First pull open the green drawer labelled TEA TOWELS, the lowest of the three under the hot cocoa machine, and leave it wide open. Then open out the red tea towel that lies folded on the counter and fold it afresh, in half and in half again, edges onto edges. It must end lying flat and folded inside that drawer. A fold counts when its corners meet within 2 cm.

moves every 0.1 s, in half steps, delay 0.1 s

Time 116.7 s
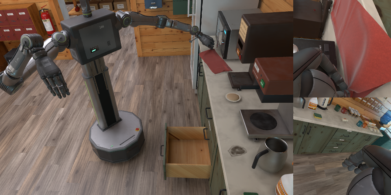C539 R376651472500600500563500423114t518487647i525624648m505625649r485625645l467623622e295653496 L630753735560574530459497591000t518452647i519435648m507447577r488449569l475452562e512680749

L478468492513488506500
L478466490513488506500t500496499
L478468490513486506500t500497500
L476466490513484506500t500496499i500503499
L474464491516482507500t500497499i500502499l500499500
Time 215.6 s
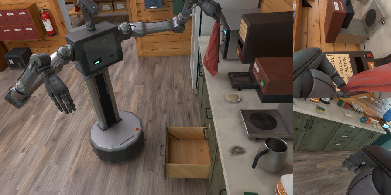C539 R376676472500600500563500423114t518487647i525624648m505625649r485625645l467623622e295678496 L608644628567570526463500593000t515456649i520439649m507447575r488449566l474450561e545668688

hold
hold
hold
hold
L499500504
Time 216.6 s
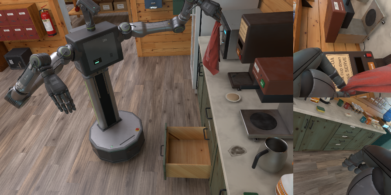C539 R376676472500600500563500423114t518487647i525624648m505625649r485625645l467623622e295678496 L608644628567570526463500593000t515456649i520439649m507447575r488449566l474450561e545668688

hold
hold
hold
hold
hold
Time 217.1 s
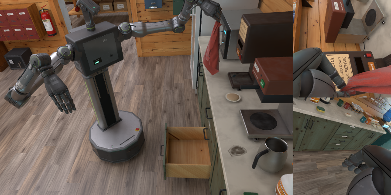C539 R376676472500600500563500423114t518487647i525624648m505625649r485625645l467623622e295678496 L608644628567570526463500593000t515456649i520439649m507447575r488449566l474450561e545668688

hold
hold
hold
hold
hold
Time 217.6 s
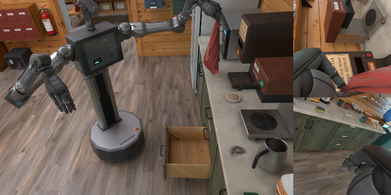C539 R376676472500600500563500423114t518487647i525624648m505625649r485625645l467623622e295678496 L608644628567570526463500593000t515456649i520439649m507447575r488449566l474450561e545668688

hold
hold
hold
hold
hold
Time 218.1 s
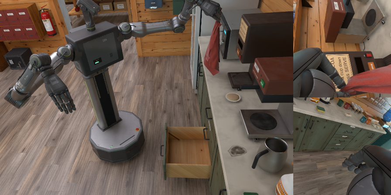C539 R376676472500600500563500423114t518487647i525624648m505625649r485625645l467623622e295678496 L608644628567570526463500593000t515456649i520439649m507447575r488449566l474450561e545668688

hold
hold
hold
hold
hold
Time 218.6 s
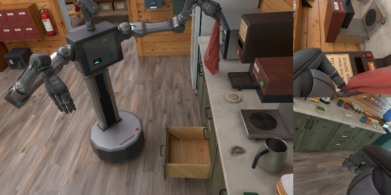C539 R376676472500600500563500423114t518487647i525624648m505625649r485625645l467623622e295678496 L608644628567570526463500593000t515456649i520439649m507447575r488449566l474450561e545668688

hold
hold
hold
hold
hold
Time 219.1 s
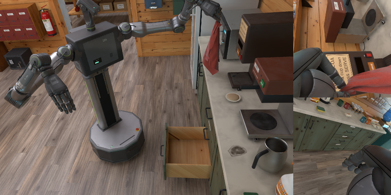C539 R376676472500600500563500423114t518487647i525624648m505625649r485625645l467623622e295678496 L608644628567570526463500593000t515456649i520439649m507447575r488449566l474450561e545668688

hold
hold
hold
hold
hold
hold
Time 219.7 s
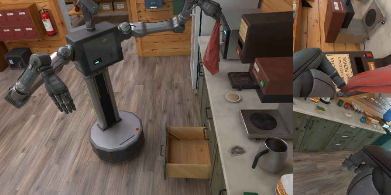C539 R376676472500600500563500423114t518487647i525624648m505625649r485625645l467623622e295678496 L608644628567570526463500593000t515456649i520439649m507447575r488449566l474450561e545668688

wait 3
L498496511500498500500
L500494522500492500500
L503492538498486500500
L508490551498480502500
L510490565498476502500
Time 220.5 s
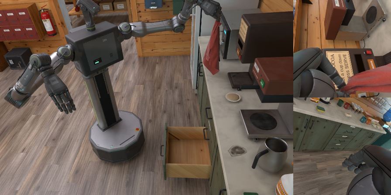C539 R376676472500600500563500423114t518487647i525624648m505625649r485625645l467623622e295678496 L609643633565570530458500591000t515456649i520439649m507447575r488449566l474450561e545667690

L513488577498470502500
L515486591496466503500
L519484600497460505500
L521482612497458505500
L523484618497456505500
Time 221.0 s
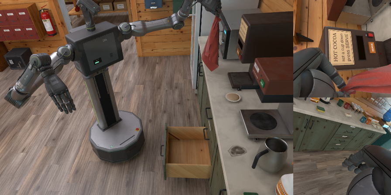C539 R376676472500600500563500423114t518487647i525624648m505625649r485625645l467623622e295678496 L611641648556572540441501581000t515456649i520439649m507447575r488449566l474450561e544664696

L523486622496456503500
L526488623496456503500
L526490623496456503500
L528492623496456503500
L528494623496458503500
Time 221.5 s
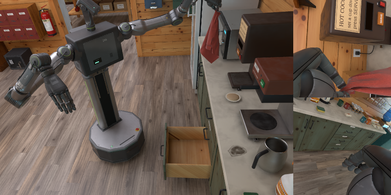C539 R376676472500600500563500423114t518487647i525624648m505625649r485625645l467623622e295678496 L617639674539575553419501558000t515455649i520439649m507447575r488449566l474450561e541658706

L528498623496460503500
L528498625496462503500
L530500623496462501500
L528498615496464501500
L524500605498468500500
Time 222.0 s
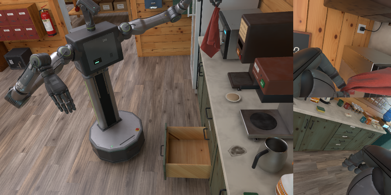C539 R376676472500600500563500423114t518487647i525624648m505625649r485625645l467623622e295678496 L622640697522578559406500535000t516455649i520439649m507447575r488449566l474450561e539654713

L520498594498472500500
L518498582498476500500
L515498568498480500500
L511498555500482500500
L508498539500488500500
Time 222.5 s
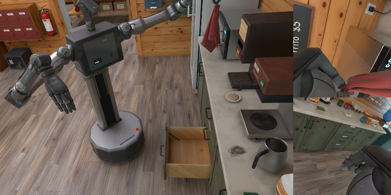C539 R376676472500600500563500423114t518487647i525624648m505625649r485625645l467623622e295678496 L625640713512579560402500519000t516455649i520439649m507447575r488449566l474450561e538651714

L503498528500490498500
L501498516
hold
L497498505502500500500
hold
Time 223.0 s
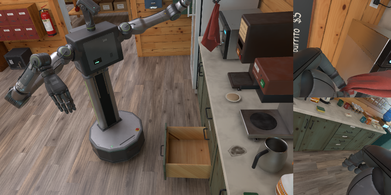C539 R376676472500600500563500423114t518487647i525624648m505625649r485625645l467623622e295678496 L626640717509579561401500515000t516455649i520439649m507447575r488449566l474450561e538651713

hold
L496496501500500500500
hold
hold
hold
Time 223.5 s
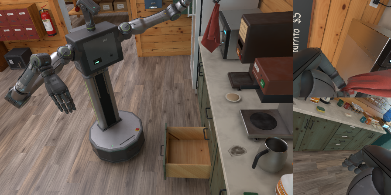C539 R376676472500600500563500423114t518487647i525624648m505625649r485625645l467623622e295678496 L626640717509579561401500515000t516455649i520439649m507447575r488449566l474450561e538651713

hold
hold
hold
hold
hold
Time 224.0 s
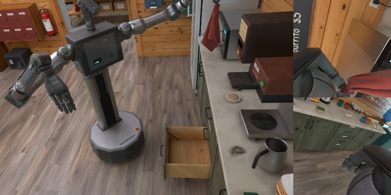C539 R376676472500600500563500423114t518487647i525624648m505625649r485625645l467623622e295678496 L626640717509579561401500515000t516455649i520439649m507447575r488449566l474450561e538651713

hold
L494498501
hold
hold
hold
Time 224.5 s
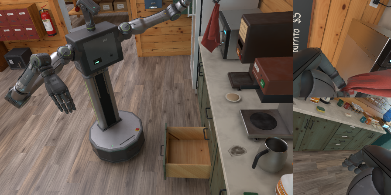C539 R376676472500600500563500423114t518487647i525624648m505625649r485625645l467623622e295678496 L626640717509579561401500515000t516455649i520439649m507447575r488449566l474450561e538651713

hold
hold
hold
hold
hold
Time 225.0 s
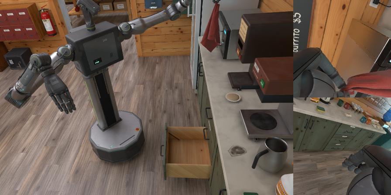C539 R376676472500600500563500423114t518487647i525624648m505625649r485625645l467623622e295678496 L626640717509579561401500515000t516455649i520439649m507447575r488449566l474450561e538651713

hold
L496498499
L497506494
L498516488
L498528480
L498536470
L498544460498500498500
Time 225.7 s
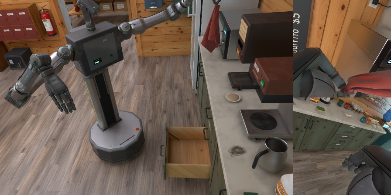C539 R376676472500600500563500423114t518487647i525624648m505625649r485625645l467623622e295678496 L627643715509579561401500515000t516455649i520439649m507447575r488449566l474450561e538653714

L498548447
L499550441497502496500
L498548437497502496500
L498548435495502497500
L498550435495502497500
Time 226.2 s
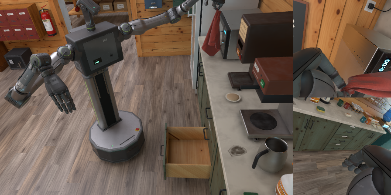C539 R376676472500600500563500423114t518487647i525624648m505625649r485625645l467623622e295678496 L627652704511579560401502516000t516455649i520439649m507447575r488449566l474450561e539660713

L500548435495502497500
L500548435497502496500
L502548435497502496500
L504548434497502496500
L506548436495500495500
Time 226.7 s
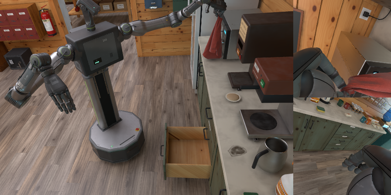C539 R376676472500600500563500423114t518487647i525624648m505625649r485625645l467623622e295678496 L628661693513580558402504517000t516455649i520439649m507447575r488449566l474450561e541666709

L510548435
L512546435497500494500
L514546434497502494500
L514544434497502494500
L515544438497502494500
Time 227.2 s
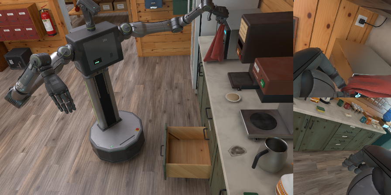C539 R376676472500600500563500423114t518487647i525624648m505625649r485625645l467623622e295678496 L631671680516581556402507517000t516455649i520439649m507447575r488449566l474450561e543675700

L514540444
L513534453499500494500
L511526461
L507518470499500496500
hold
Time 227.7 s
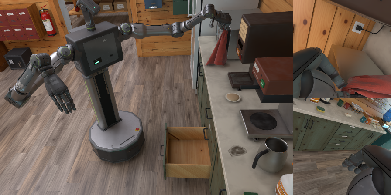C539 R376676472500600500563500423114t518487647i525624648m505625649r485625645l467623622e295678496 L634679669519581555402511517000t516455649i520439649m507447575r488449566l474450561e544681691

L498504492
L498500498
hold
hold
hold
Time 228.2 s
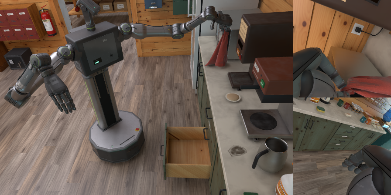C539 R376676472500600500563500423114t518487647i525624648m505625649r485625645l467623622e295678496 L635680667519581555402512518000t516455649i520439649m507447575r488449566l474450561e544683689

hold
hold
hold
hold
hold
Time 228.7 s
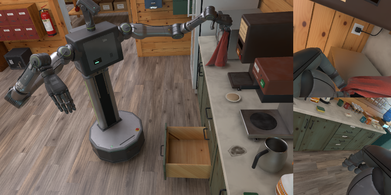C539 R376676472500600500563500423114t518487647i525624648m505625649r485625645l467623622e295678496 L635680667520581555402511518000t516455649i520439649m507447575r488449566l474450561e544683689

hold
hold
hold
hold
hold
hold
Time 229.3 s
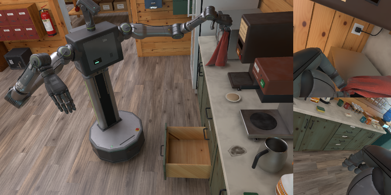C539 R376676472500600500563500423114t518487647i525624648m505625649r485625645l467623622e295678496 L635680667519581555402511518000t516455649i520439649m507447575r488449566l474450561e544683689

hold
hold
hold
hold
hold
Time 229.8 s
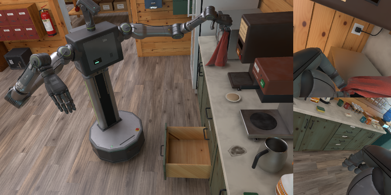C539 R376676472500600500563500423114t518487647i525624648m505625649r485625645l467623622e295678496 L635680667519581555402511518000t516455649i520439649m507447575r488449566l474450561e544683689

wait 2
L497508496498500498500
L496518491495500497500
L493530485493500497500
L489536484493500495500
L477542486493502495500
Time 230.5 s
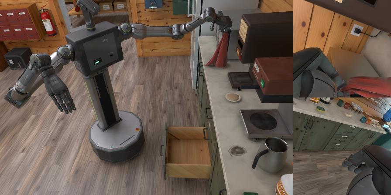C539 R376676472500600500563500423114t518487647i525624648m505625649r485625645l467623622e295678496 L635684665521582553402513517000t516455649i520439649m507447575r488449566l474450561e543685690

L464546491495502493500
L448550496495502493500
L439554499495502493500
L433556501493502495500
L433558499493502495500
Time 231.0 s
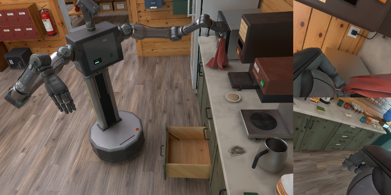C539 R376676472500600500563500423114t518487647i525624648m505625649r485625645l467623622e295678496 L626694663526583550404519518000t516455649i520439649m507447575r488449566l474450561e540693701

L433558499493502495500
L433560499493502495500
L431558499493502495500
L431558499495502495500
L435554500495502495500
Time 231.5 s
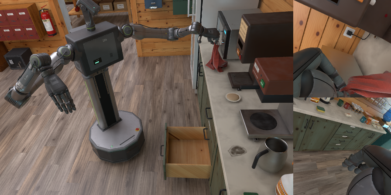C539 R376676472500600500563500423114t518487647i525624648m505625649r485625645l467623622e295678496 L615705662530584546405523519000t516455649i520439649m507447575r488449566l474450561e536698711

L439552499495500495500
L449544500495500497500
L459534500495500497500
L474520501
hold
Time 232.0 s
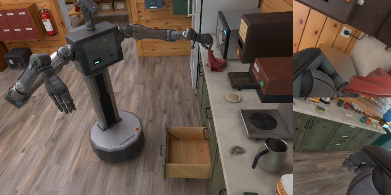C539 R376676472500600500563500423114t518487647i525624648m505625649r485625645l467623622e295678496 L605714662533584543406528519000t516455649i520439649m507447575r488449566l474450561e531704719

L492502502
hold
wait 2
L486508501
L473520499500502500500
L456538496500504498500
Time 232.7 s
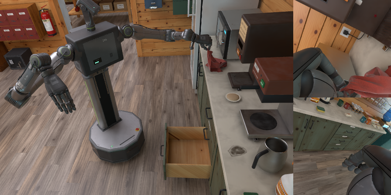C539 R376676472500600500563500423114t518487647i525624648m505625649r485625645l467623622e295678496 L603716662533584543406527519000t516455649i520439649m507447575r488449566l474450561e530705719

L442552495499506496500
L432562495499506496500
L427568494499506496500
L426568494499506496500
L426570494
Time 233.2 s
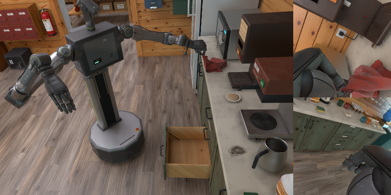C539 R376676472500600500563500423114t518487647i525624648m505625649r485625645l467623622e295678496 L591728660537583541407530523000t516455649i520439649m507447575r488449566l474450561e524716723

L424570494499506496500
L425572492499506496500
L427574492499508496500
L433578492499508496500
L439582491501510496500
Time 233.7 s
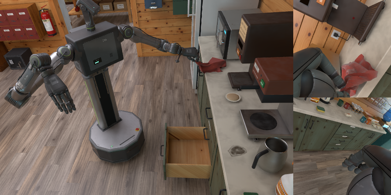C539 R376676472500600500563500423114t518487647i525624648m505625649r485625645l467623622e295678496 L579740658541582539409533526000t516455649i520439649m507447575r488449566l474450561e514729723

L445586490501510496500
L451586489499512496500
L457584490499512496500
L464570493499512496500
L473556495
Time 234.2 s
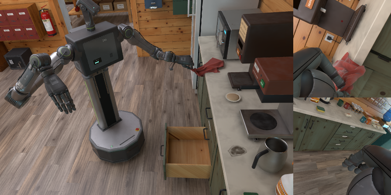C539 R376676472500600500563500423114t518487647i525624648m505625649r485625645l467623622e295678496 L569758655547581536413535533000t516455649i520439649m507447575r488449566l474450561e494750722

L481536497500506498500
hold
hold
hold
hold
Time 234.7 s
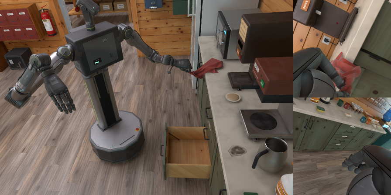C539 R376676472500600500563500423114t518487647i525624648m505625649r485625645l467623622e295678496 L567762655548580535414536536000t516455649i520439649m507447575r488449566l474450561e488754722

hold
hold
L500498502
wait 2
L504522499498506498500
L506546499498512498500
L510576498499520496500
L514594499499524494500
L518604499499524494500
